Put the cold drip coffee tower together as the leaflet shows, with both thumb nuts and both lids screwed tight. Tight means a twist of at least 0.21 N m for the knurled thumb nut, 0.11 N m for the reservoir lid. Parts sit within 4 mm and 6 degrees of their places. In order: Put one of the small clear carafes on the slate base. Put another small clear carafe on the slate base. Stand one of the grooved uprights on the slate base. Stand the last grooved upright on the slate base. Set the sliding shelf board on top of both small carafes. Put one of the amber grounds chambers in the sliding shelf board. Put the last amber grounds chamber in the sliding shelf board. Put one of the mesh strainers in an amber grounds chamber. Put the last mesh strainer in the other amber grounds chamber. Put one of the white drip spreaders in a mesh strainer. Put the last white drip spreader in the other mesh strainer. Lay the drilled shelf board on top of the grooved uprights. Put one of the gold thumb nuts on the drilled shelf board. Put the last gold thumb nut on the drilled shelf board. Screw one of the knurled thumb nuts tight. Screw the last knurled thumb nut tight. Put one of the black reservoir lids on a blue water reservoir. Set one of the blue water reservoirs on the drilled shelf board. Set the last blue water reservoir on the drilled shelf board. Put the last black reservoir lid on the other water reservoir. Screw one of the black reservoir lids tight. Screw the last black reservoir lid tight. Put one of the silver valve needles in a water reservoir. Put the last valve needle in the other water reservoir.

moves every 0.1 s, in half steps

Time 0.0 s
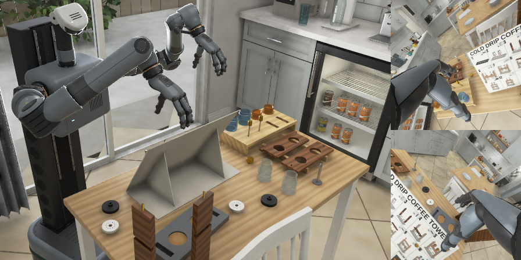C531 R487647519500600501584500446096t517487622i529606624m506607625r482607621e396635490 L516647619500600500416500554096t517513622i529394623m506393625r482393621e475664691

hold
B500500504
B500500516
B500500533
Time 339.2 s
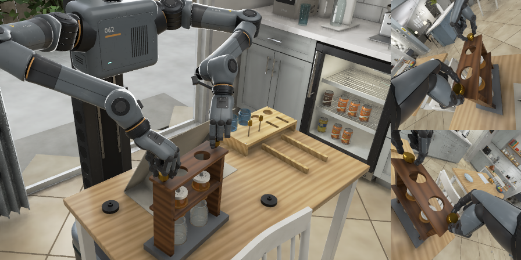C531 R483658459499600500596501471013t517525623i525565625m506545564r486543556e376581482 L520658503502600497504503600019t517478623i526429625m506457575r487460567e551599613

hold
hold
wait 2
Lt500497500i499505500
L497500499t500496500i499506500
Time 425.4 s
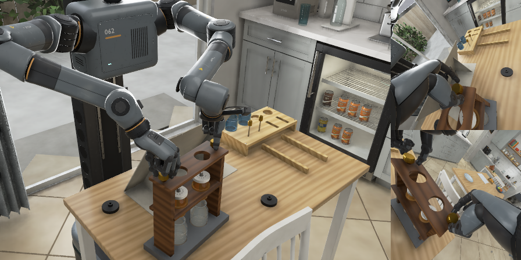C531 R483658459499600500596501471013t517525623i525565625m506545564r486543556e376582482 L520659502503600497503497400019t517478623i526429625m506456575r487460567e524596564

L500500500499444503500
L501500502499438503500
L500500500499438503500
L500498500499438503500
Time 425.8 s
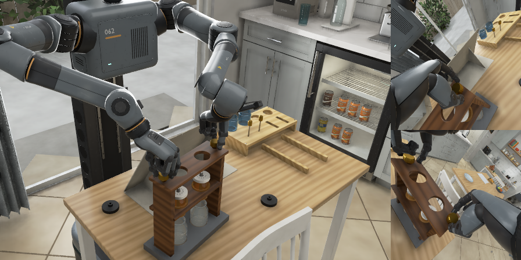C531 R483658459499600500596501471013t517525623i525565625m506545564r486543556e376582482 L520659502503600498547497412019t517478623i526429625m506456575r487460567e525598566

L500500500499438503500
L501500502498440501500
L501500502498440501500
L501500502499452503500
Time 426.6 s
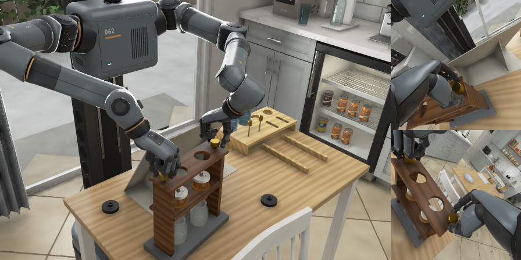C531 R483658458499600500596501471013t517525623i525565625m506545564r486543556e376582482 L520659502503600498584497447019t517478623i526429625m506456575r487460567e533600574

hold
L501500502
hold
hold
hold
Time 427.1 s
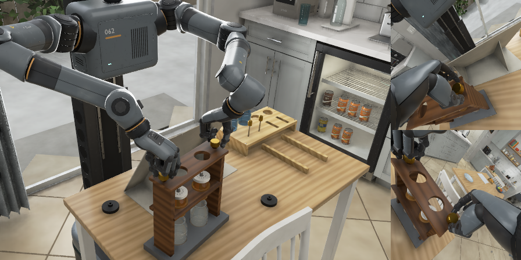C531 R483658459499600500596501471013t517525623i525565625m506545564r486543556e376582482 L520659502502600498584497446019t517478623i526429625m506456575r487460567e533600574

Lt500496500i500505500
hold
Lt500496500i500505500
Lt500496500i500499500
Lt500501500i500501500
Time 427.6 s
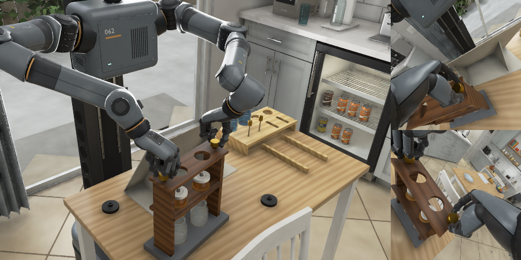C531 R483658458499600500596501471013t517525623i525565625m506545564r486543556e376582482 L520659502502600498584497446014t517475624i525432625m506456575r487460567e533600574

Lt500496499i499507498m500500499r500500499
Lt501491498i499512497m500500497r500500497
Lt501487497i499514496
Li499514496m500500497r500500497
Lt501487497i499514496m500500497r500500497
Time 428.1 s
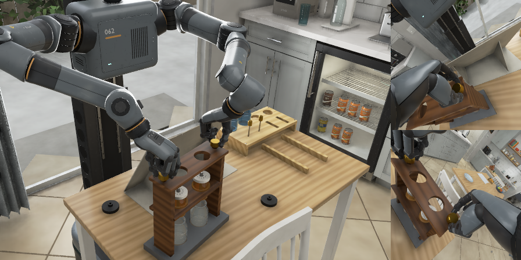C531 R483658458499600500596501471013t517525623i525565625m506545564r486543556e376582482 L520659502502600498584497446011t516474623i525435625m506456571r487460563e533600574

Lm500500497r500500497
Lt502486497i499515496m500500497r500500497
Li499515495m500500497r500500497
Lt502486496m500500497
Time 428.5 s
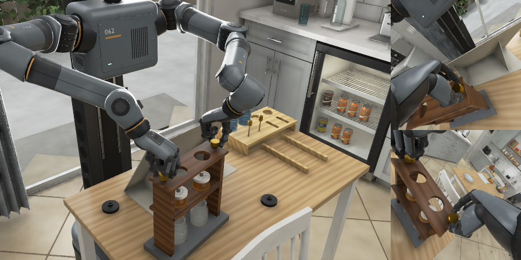C531 R483658458499600500596501471013t517525623i525565625m506545564r486543556e376582482 L520659502502600498584497446011t516473623i525435625m506456567r487460559e533600574

Lm500500497r500499498
hold
Lm500499498r500499498
hold
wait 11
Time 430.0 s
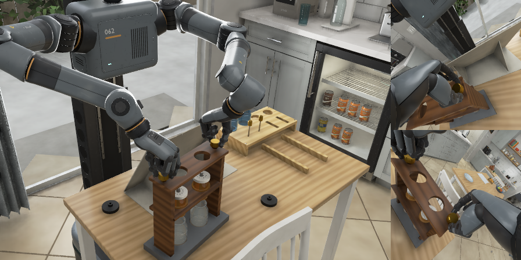C531 R483658458499600500596501471013t517525623i525565625m506545564r486543556e376582482 L520659502502600498584497446012t516474623i525435625m506455564r487458557e533600574

L500500500500514500500
L500500500499540498500
L500500500501556497500
L499500498501562497500
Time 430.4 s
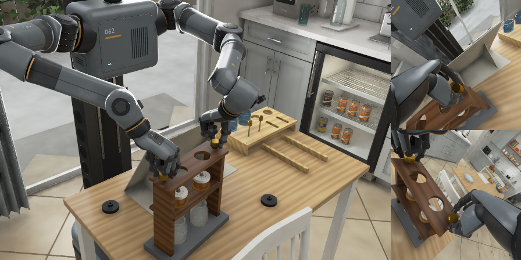C531 R483658459499600500596501471013t517525623i525565625m506545564r486543556e376582482 L520659502502600497565496424012t516474623i525435625m506455564r487458557e530600570

L498500501501564497500
L500500500501562497500
L500500500501564497500
L500500500501562497500
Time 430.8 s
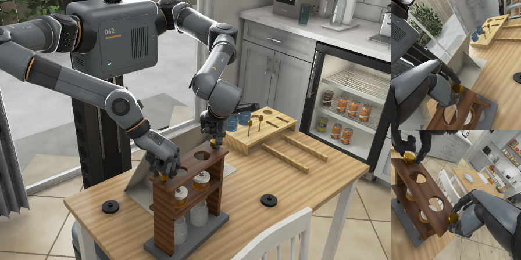C531 R483658459499600500596501471013t517525623i525565625m506545564r486543556e376582482 L520659502502600497523496403012t516473623i525435625m506455564r487458557e525599565

L500498500503562497500
L500498500501548497500
L501500502502524499500
L501500502500506500500
